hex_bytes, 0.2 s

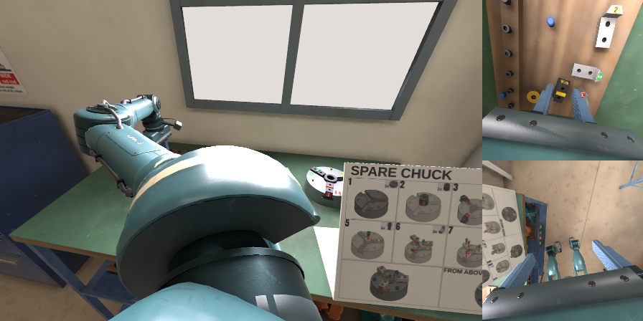R 452 156 -81, 0 100 0, 18 0 -98, 110. L -304 407 633, 2 100 0, -24 1 -97, 36. Base. Head 80 34. Camera 489, 0 56 83, 100 0 0

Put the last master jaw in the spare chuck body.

8008008008008008000006FE82A83C7F6803904ACA800800800800800
